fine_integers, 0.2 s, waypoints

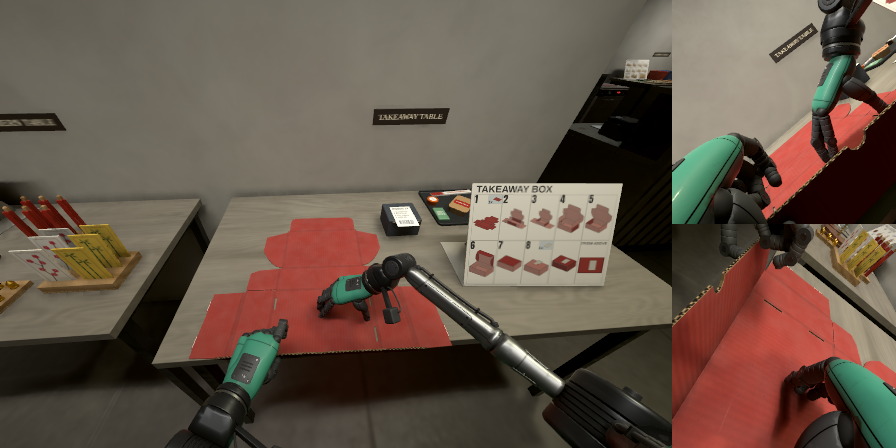R 444 -60 795, 2 3 -100, 19 98 3, 96, tips 15 -12 123, 21 106 124, 5 106 125, -13 107 122, -28 104 102. L 354 85 847, 54 -20 -82, -76 28 -58, 20, tips 17 -23 107, 17 -71 108, 6 -44 74, -10 -40 66, -22 -39 60. Base. Head -5 35. Camera 116 -7 1367, 77 -7 -63, -9 -100 1
44391,-6000,79490,2976,31124,461,9600,1502,-1200,12256,2105,10585,12416,468,10618,12514,-1251,10674,12161,-2812,10439,10221,35364,8499,84657,-15435,22170,-7064,1968,1657,-2253,10716,1683,-7085,10789,625,-4356,7417,-992,-4005,6606,-2169,-3895,5987,0,0,0,-858,6120

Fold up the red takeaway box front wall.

44111,-6266,78399,2809,31286,127,8858,1297,-741,12255,2112,10562,12425,567,9604,12758,-1256,10666,12164,-2816,10434,10224,35511,8361,84566,-15444,22191,-7052,1771,1666,-2454,10574,1671,-7017,10737,623,-4357,7258,-997,-4011,6538,-2151,-3902,5987,-1,-38,-1,-826,6119
